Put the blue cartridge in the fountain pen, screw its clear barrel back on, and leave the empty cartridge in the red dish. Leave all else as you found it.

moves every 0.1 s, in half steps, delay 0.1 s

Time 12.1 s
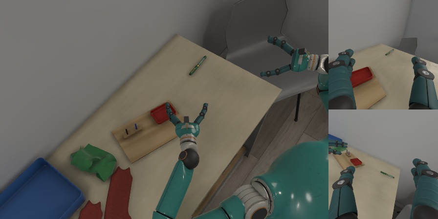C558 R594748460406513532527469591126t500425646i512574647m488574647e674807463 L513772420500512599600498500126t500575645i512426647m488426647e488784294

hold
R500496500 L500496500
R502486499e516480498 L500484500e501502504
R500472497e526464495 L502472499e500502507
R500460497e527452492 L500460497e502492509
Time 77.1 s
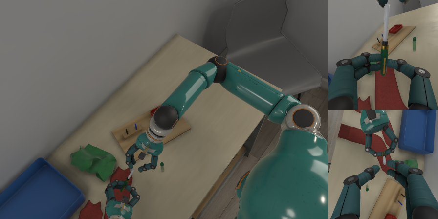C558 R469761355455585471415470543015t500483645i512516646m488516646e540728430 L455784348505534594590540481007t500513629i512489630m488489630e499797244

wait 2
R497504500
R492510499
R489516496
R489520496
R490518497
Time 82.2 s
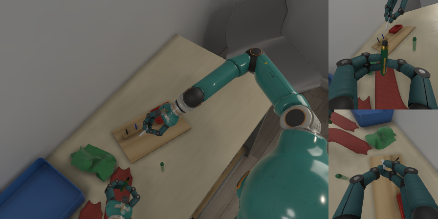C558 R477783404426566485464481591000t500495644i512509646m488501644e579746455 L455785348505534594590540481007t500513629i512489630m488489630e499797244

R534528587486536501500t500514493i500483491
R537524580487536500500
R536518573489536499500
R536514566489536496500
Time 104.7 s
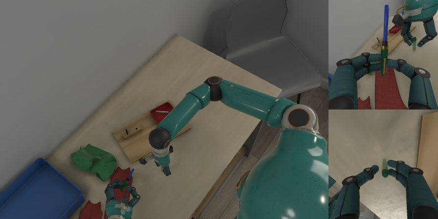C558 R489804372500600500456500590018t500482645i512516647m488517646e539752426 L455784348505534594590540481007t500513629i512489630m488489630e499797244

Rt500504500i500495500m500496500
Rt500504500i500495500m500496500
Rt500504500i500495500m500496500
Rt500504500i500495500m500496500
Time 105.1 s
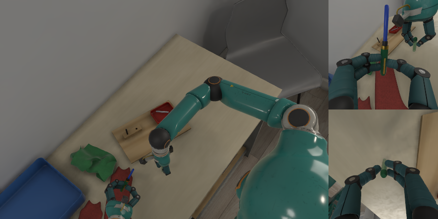C558 R489804372500600500456500590009t500486645i512512647m488513646e539752426 L455784348505534594590540481007t500513629i512489630m488489630e499797244

Rt500499500i500499499m500496500
Ri500500499m500495500
Rt500503499i500497499m500499500
Rt500507498i500495499m500499499
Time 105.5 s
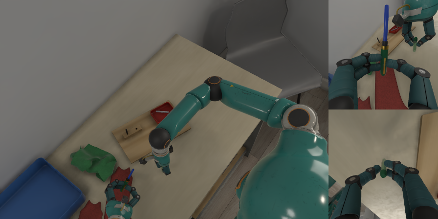C558 R489804372500600500456500590007t500486645i512510646m488509647e539752426 L455784348505534594590540481007t500513629i512489630m488489630e499797244

Rt500505498i500496499m500501499
R500498500t500503499m500499499
R499488498498500501500
R498472497496498505500t500503499m500497499
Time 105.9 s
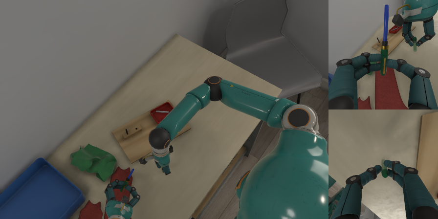C558 R489804372500600500456500590005t500488645i512509647m488511646e539752426 L455784348505534594590540481007t500513629i512489630m488489630e499797244

R496450495491496512500
R493432490487496515500m500498499
R487420487485494519500
R484416482484492522500
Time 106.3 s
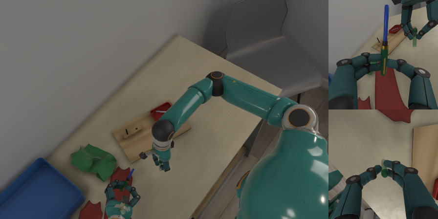C558 R487794371493600494454502589004t500488645i512509647m488510646e541748429 L455784348505534594590540481007t500513629i512489630m488489630e499797244

R480414477486492521500
R479412476486494518500
R478412474489494519500
R477414477489492519500
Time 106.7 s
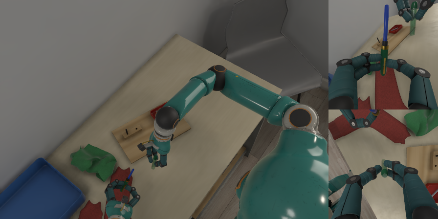C558 R483775366479596482449504586005t500488645i512509647m488510646e541742431 L455784348505534594590540481007t500513629i512489630m488489630e499797244

R477414477490492520500
R476418478491492522500
R474434477494490522500
R476456478494492522500
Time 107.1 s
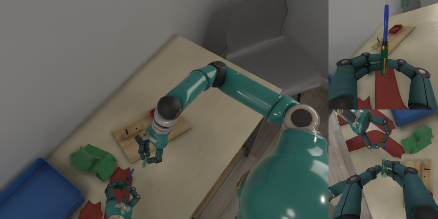C558 R477755360464589473443502582004t500488645i512509647m488510646e540735430 L455784348505534594590540481007t500513629i512489630m488489630e499797244

R481480485496494518500
R487496493499496511500
R492502496
hold
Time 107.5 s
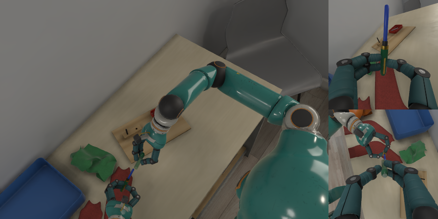C558 R473751357456585470440497580004t500488645i512509647m488510646e539734429 L455784348505534594590540481007t500513629i512489630m488489630e499797244

hold
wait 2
Ri500496498m500499500
hold
hold
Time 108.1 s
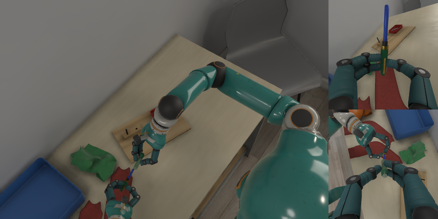C558 R473751357456585470440497580004t500488645i512509646m488511646e539734429 L455784348505534594590540481007t500513629i512489630m488489630e499797244

R498504501500500503500
R497508502498500504500
R492512503498500504500
R490516500498500504500
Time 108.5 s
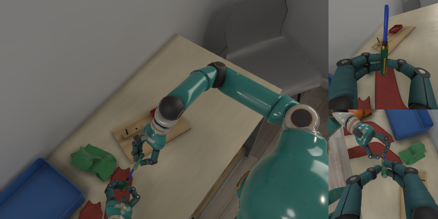C558 R473752357455584469440497580004t500488645i512508646m488511646e539735429 L455784348505534594590540481007t500513629i512489630m488489630e499797244

R488522497m500498499
R487526493
R484528489i500496499m500497499
R486530488t500504499
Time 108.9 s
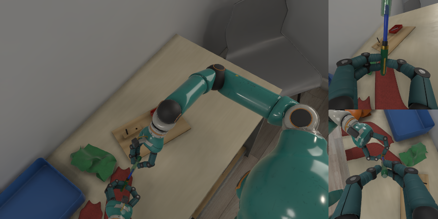C558 R470756357453583469440496580004t500488645i512508646m488510646e539738429 L455784348505534594590540481007t500513629i512489630m488489630e499797244

R486530488500500497500
R487526490
R488520491500500497500
R492516493504492499500
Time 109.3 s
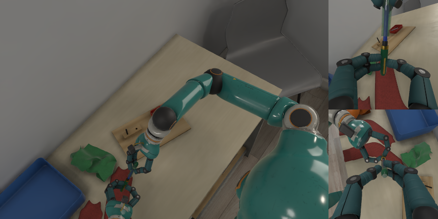C558 R467763354455584469440497580004t500488645i512508647m488510646e537741426 L455784348505534594590540481007t500513629i512489630m488489630e499797244

R496510498521460511500
R500506500538426526500e501494502
R500504500546410533500
R500506500548408533500i500495498
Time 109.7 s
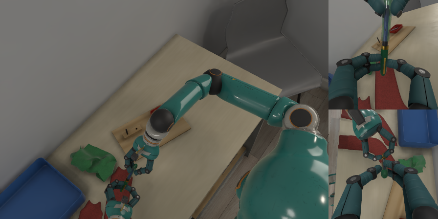C558 R466765353456584469421481558004t500488645i512508647m488510646e537740426 L455785348505534594590540481007t500513629i512489630m488489630e499797244

R498506501550408535500t500505498
R497506500550406535500
R498502501548406533500i500495498
R497502502546412530500t500503499i500495498m500499500
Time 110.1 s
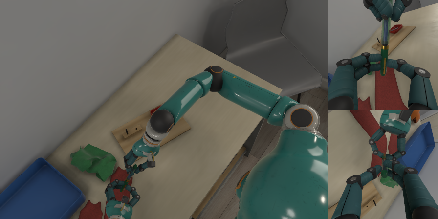C558 R466766353456584469418448476003t500488645i512508647m488510646e538737427 L455785348505534594590540481007t500514629i512489630m488489630e499797244

R497502502530444520500i500497499
Ri500496499
R500502500501496502500i500495498m500501500
Rt500504498i500493497
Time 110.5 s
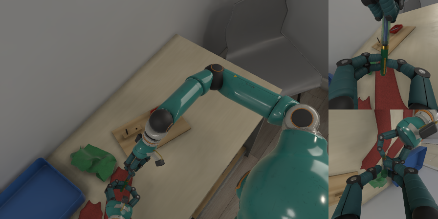C558 R466766354456584469438447442003t500488645i512510647m488508646e538735427 L455785348505534594590540481007t500514629i512489630m488489630e499797244

Rt500505498
hold
hold
R502502499481540485500
R500502497460578471500
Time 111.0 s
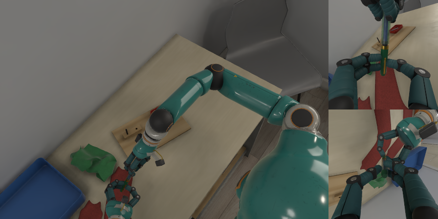C558 R466766354456584469436446445003t500489645i512509647m488508645e538736427 L455785348505534594590540481007t500514629i512489630m488489630e499797244

R500500497452592467500
R499500498452594467500i500495498m500498499
R499500498450594465500
R500500497450594465500e495526491
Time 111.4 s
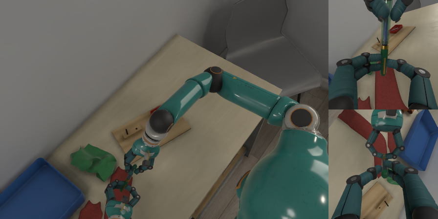C558 R466766353456584469410460518003t500489645i512509646m488509646e537738427 L455785348505534594590540481007t500514629i512489630m488489630e499797244

R499500498450594465500
R498500497450596465500
R498500497450596465500
R496500498450594465500
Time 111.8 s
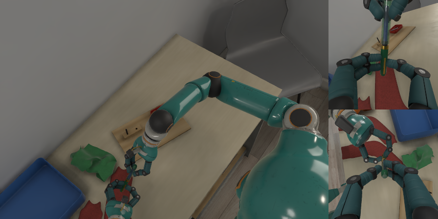C558 R466766353457584468434495575003t500489645i512509646m488509645e536743425 L455785348505534594590540481007t500514629i512489630m488489630e499797244

R497500500450594465500
R497500500450594465500
R497500500450594465500
R498502501452596464500
